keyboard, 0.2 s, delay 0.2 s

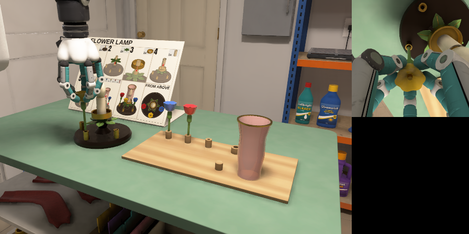R -243 193 730, -1 100 5, 98 2 -18, 25, tips 0 -21 146, 20 -7 145, 12 16 147, -12 16 147, -20 -7 146. Base. Camera 338, 0 33 95, 100 -1 0

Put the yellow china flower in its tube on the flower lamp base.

> a1 f4 x15
